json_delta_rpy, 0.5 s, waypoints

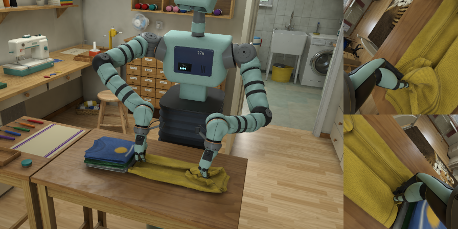R 465 -110 23, -34 1 -94, 94 -3 -34, 0, tips 12 34 106, 20 42 105, 3 42 106. L 507 159 37, -34 6 -94, -92 17 35, 0, tips 12 -31 106, 16 -44 106, 3 -41 106. Base. Camera 1459 247 689, -89 -22 -40, -26 96 5

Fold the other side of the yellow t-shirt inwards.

{"right": {"position": {"x": 1.4, "y": -0.3, "z": 0.1}, "rotation": {"roll": 0.0, "pitch": -0.1, "yaw": 0.0}, "thumb": {"thumb_x": 2.2, "thumb_y": 16.5, "thumb_z": -5.9}, "index": {"index_x": -3.5, "index_y": -10.7, "index_z": -3.9}, "middle": {"middle_x": 0.9, "middle_y": -5.3, "middle_z": -2.7}}, "left": {"position": {"x": 2.7, "y": 1.0, "z": -0.1}, "rotation": {"roll": 0.1, "pitch": -0.4, "yaw": 0.3}, "thumb": {"thumb_x": 2.3, "thumb_y": -19.3, "thumb_z": -6.8}, "index": {"index_x": 0.3, "index_y": 12.3, "index_z": -4.6}, "middle": {"middle_x": 0.6, "middle_y": 5.4, "middle_z": -3.5}}}
